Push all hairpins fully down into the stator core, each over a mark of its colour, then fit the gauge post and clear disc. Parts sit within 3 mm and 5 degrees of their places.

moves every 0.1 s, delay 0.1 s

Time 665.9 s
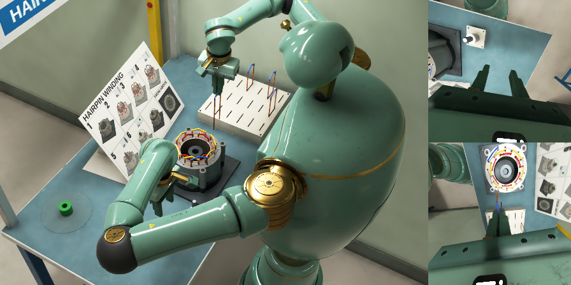C548 R506753518500600501407500536003e556701569 L469781437500600500451500413044e457715366

R497505463
R498516477499499500500e483517491
R500526490e493520497
R501527498e499517500
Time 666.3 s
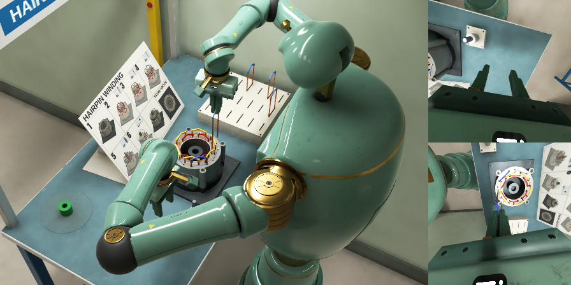C548 R505756502500600501406500533003e544704562 L469781437500600500451500413044e457715366

R501523500
R500513500
hold
hold
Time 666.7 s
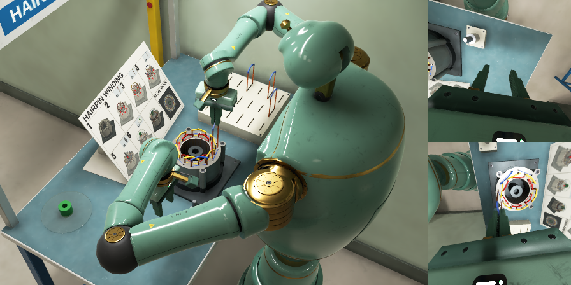C548 R505765502501600500406500533003e544710562 L469781437500600500451500413044e457715366

hold
hold
hold
R504501501500499501500
R506502501
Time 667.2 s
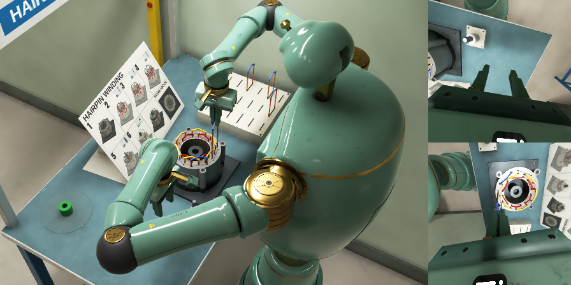C548 R505765502500600500406500533003e544710562 L469781437500600500451500413044e457715366

R505502501
R502503501
R501504500
R500505500
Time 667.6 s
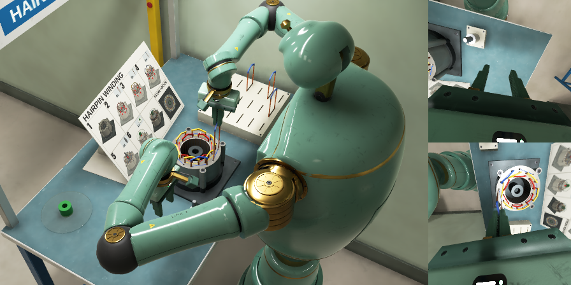C548 R506767502499600500405499532003e545711563 L469781437500600500451500413044e457715366

R500508500
R501512500
R501509499
hold
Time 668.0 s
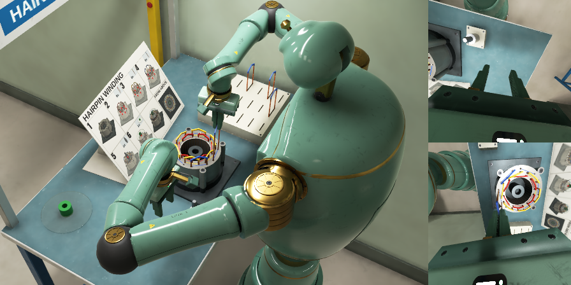C548 R506771503499600500405499532003e545713563 L469781437500600500451500413044e457715366

hold
hold
R500512500
R500526500
R500535500
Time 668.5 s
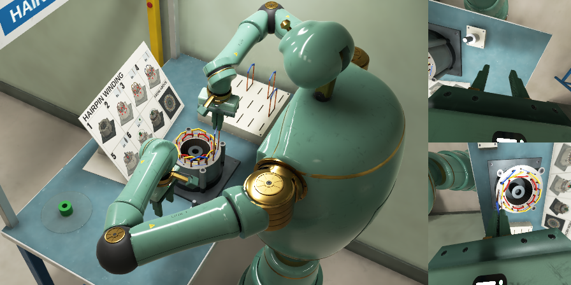C548 R506773502499600500405499532003e545714563 L469781437500600500451500413044e457715366

R501538500
R501536500
R502532499
R502524499
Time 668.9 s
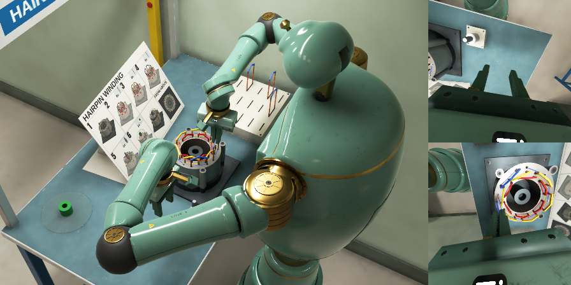C548 R506788503499600500405499532003e546723562 L469781437500600500451500413044e457715366

R502515499500500499516
R503507499
hold
R501501500
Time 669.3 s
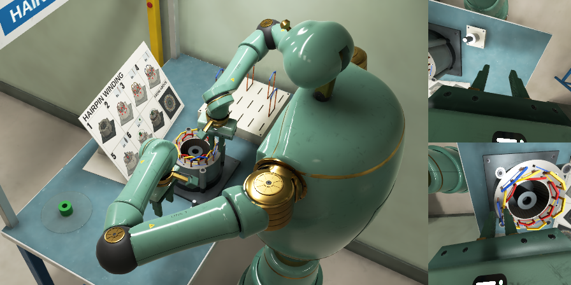C548 R506795502500600500405500533019e546727561 L469781437500600500451500413044e457715366

hold
hold
R501488500
R503477503
R513480517500501500500e519489514
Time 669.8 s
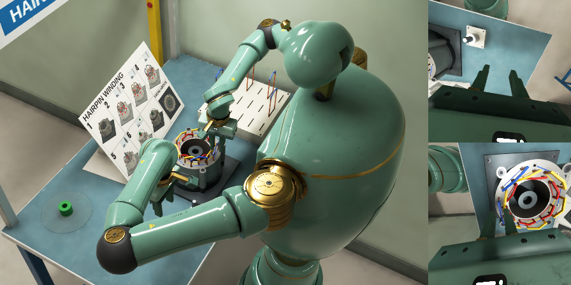C548 R506794502500600500405500532019e546726561 L469781437500600500451500413044e457715366

R524488531500502500500e537493522
R531495540500503500500
R533500542500503500500
R532501541500503499500
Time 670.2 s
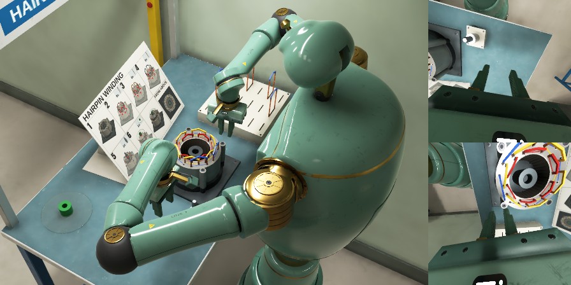C548 R515788514499600500406499535019e560722569 L469781437500600500451500413044e457715366

R531501541500504499500
R532501542500504500500
R533502541500503500500
R533502542500503499500
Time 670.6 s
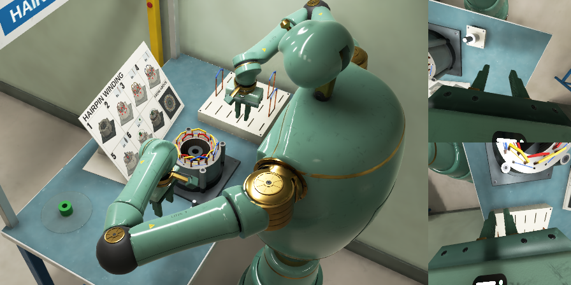C548 R529788533499600500408499540019e585718576 L469781437500600500451500413044e457715366

R532501541500504499500
R532501540501504500500
R532502541501504500500
R532502541500503499500
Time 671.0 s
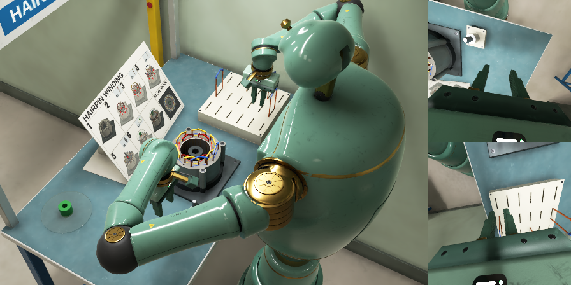C548 R543789551499600500411499545019e609714574 L469781437500600500451500413044e457715366

R531501540500503499500
R524500531
R517500522
R508500511
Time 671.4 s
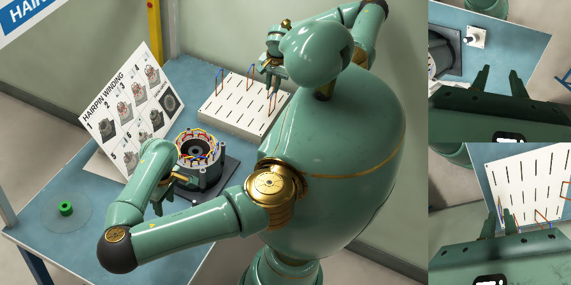C548 R556790568500600500412500548019e623711569 L470781437500600500451500413044e457715366

hold
R500500500
hold
R501501500
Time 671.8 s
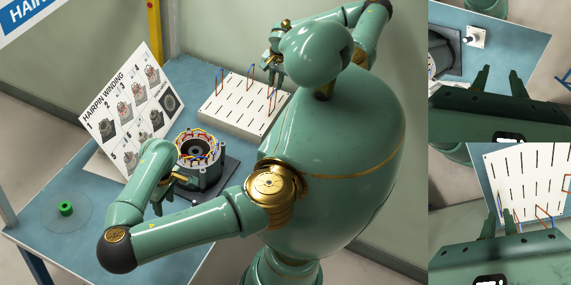C548 R557790571500600500412500548019e625710568 L469781437500600500451500413044e457715366

R500506500
R500511500
R499514500
R499514500
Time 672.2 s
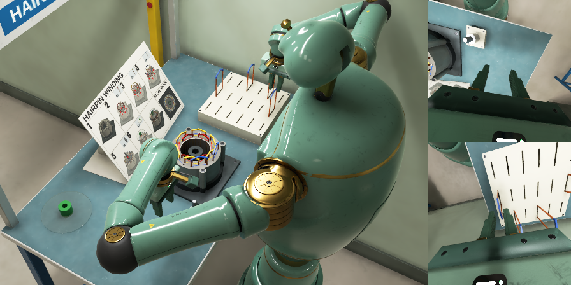C548 R558793571500600500412500548019e624711568 L469781437500600500451500413044e457715366

R500510499
R501504500
hold
hold
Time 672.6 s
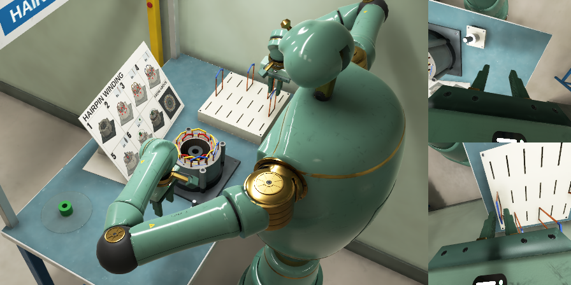C548 R557797571500600500412500548019e623712569 L469781437500600500451500413044e457715366

R500500500500500500482
hold
hold
R500499499
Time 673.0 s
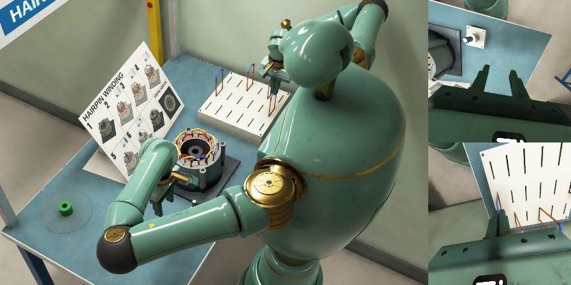C548 R557797571500600500412500548003e623712569 L469781437500600500451500413044e457715366

R500497499
R500488500
R500475500
R500461500
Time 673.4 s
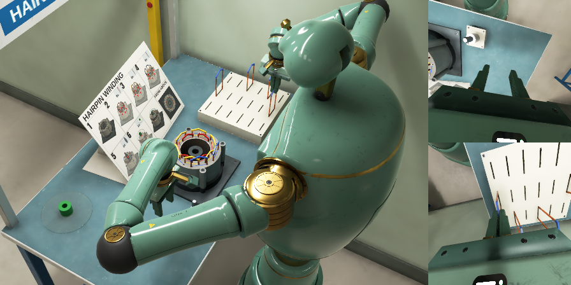C548 R557793571500600500412500548003e623711569 L469781437500600500451500413044e457715366

R501451499500499500500
R501446499500496500500
R500445499500492500500e507498497
R496449496500486500500e499500502
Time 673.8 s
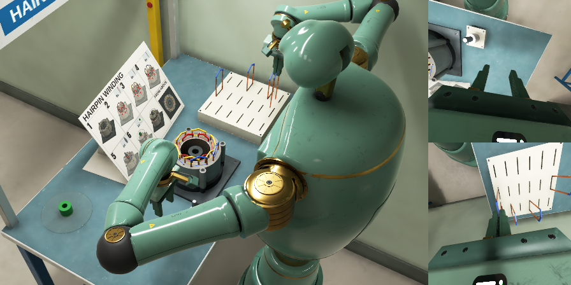C548 R558772571499600501410499544003e629708566 L469781437500600500451500413044e457715366

R490455491499482499500
R479468481499481499500
R470483472500481499500
R465492468500480500500
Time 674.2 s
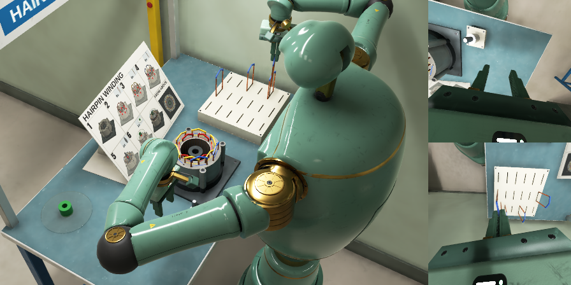C548 R551755565500600500402500520003e625708568 L470780437500600500451500413044e457715366

R464496466500480500500
R464498466500480500500
R465498466500481501500e451496510
R464498466499481501500e450495506
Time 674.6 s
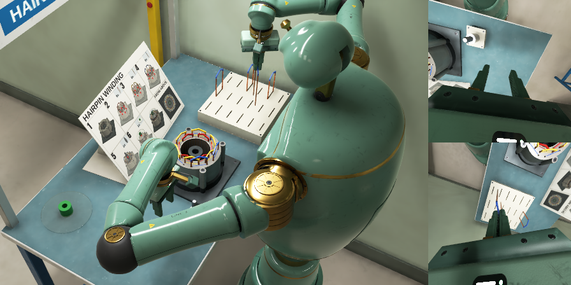C548 R536754550500600501401500490003e605708575 L469781437500600500451500413044e457715366

R465497466499481500500e448499503
R465498466500481500500e447498499
R464498466500480501500
R464497466500480501500
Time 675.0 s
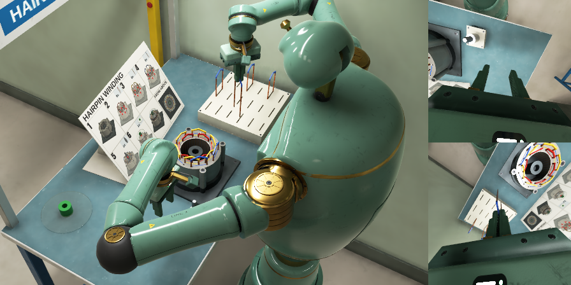C548 R520753535500600501408501462003e581707576 L469780437500600500451500413044e457715366

R466499467500481500500
R468501470499484500500
R473505475499488501500
R484515485500492501500
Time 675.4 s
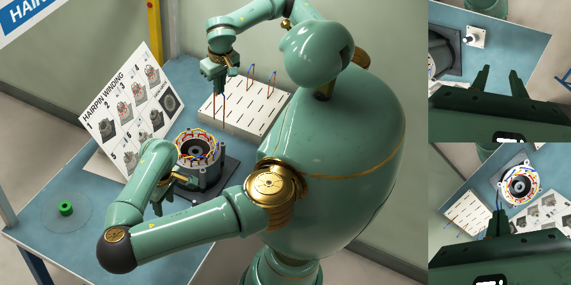C548 R506753521501600500421501439003e560705570 L469781437500600500451500413044e457715366

R494525495500496501500
R499527500
R501524500
R501514500
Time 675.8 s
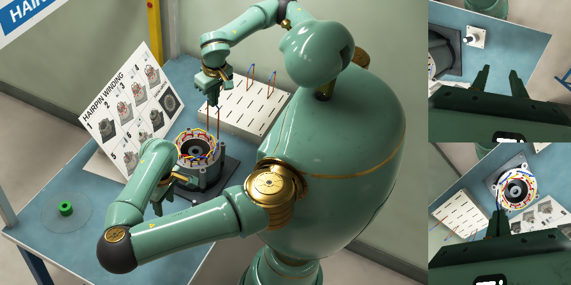C548 R503763518500600500424500434003e554709568 L469781437500600500451500413044e457715366

hold
hold
hold
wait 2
R498501502
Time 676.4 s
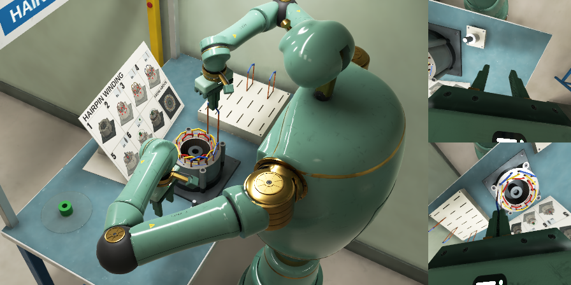C548 R503765518500600500424500435003e555711568 L469781437500600500451500413044e457715366

R497502504
R498502503
R500503501
R501504499
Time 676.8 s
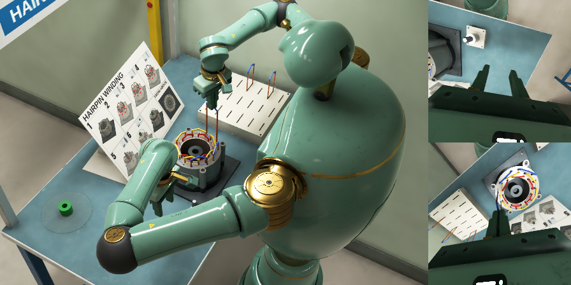C548 R502766520500600500424500435003e555711568 L469781437500600500451500413044e457715366

R501505499
R500508500
R500512500
R500520499e500515499
